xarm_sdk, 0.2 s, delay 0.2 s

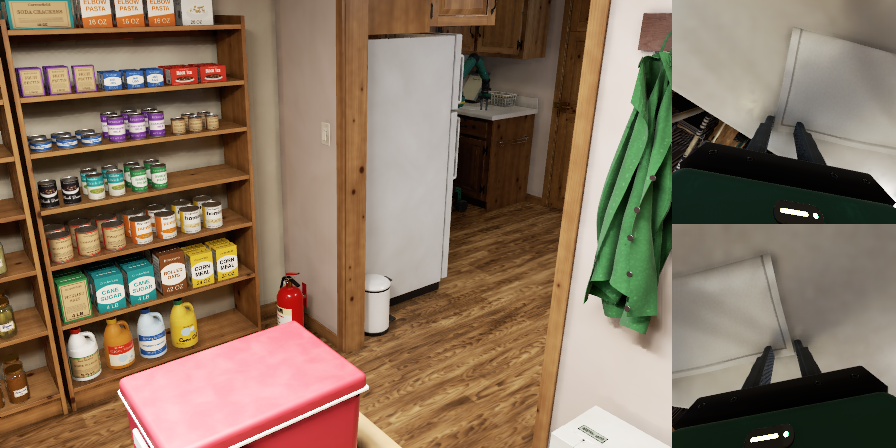R 531 -116 30, 1 0 -100, 41 -91 0, 36. L 423 130 30, 0 0 -100, 41 -91 0, 36. Base. Camera -3792 -3945 944, 53 77 -34, 82 -57 -1
right.set_servo_cartesian([531.3, -116.2, 29.6, -179.9, -0.4, 24.1])
right.set_gripper_position(277)
left.set_servo_cartesian([422.5, 130.0, 29.7, 180.0, -0.1, 24.0])
left.set_gripper_position(277)
base.move(0.0, 0.0, 0.0)

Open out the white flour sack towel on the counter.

right.set_servo_cartesian([531.4, -114.3, 28.0, -180.0, -0.3, 24.1])
left.set_servo_cartesian([423.0, 127.9, 28.1, 180.0, -0.1, 24.0])
base.move(0.1, 0.2, 0.0)
